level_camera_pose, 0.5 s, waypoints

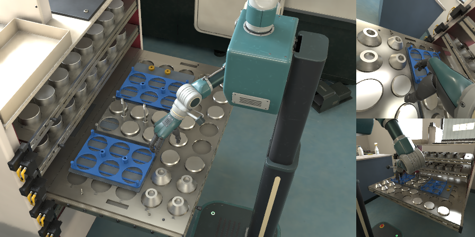R -32 1310 1080, -1 100 -1, -84 -1 -55, 85, tips 15 -4 125, 24 96 126, 6 97 125, -10 40 66, -21 39 60. Base. Camera 1394, 1 73 68, 100 -1 0
R492827520499600499416499445085t500500500i500500500m500500500r500500500l500500500 B500500500

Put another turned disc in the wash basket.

R517832512500600499411499455085t500499500m500499500
